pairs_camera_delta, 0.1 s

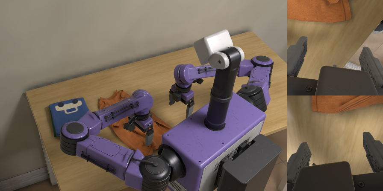R 165 57 1831, -3 71 70, -67 -54 52, 93. L -14 167 1713, -4 71 70, 67 54 -51, 92. Base. Camera 1466, 3 -71 -70

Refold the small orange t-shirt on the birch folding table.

R: position x=+0 y=+12 z=-4 rotation rx=-0.1 ry=+0.0 rz=+0.0 | L: position x=+7 y=+8 z=+1 rotation rx=+0.0 ry=+0.1 rz=-0.1 | base forward=+0 left=+0 turn_left=+0.0
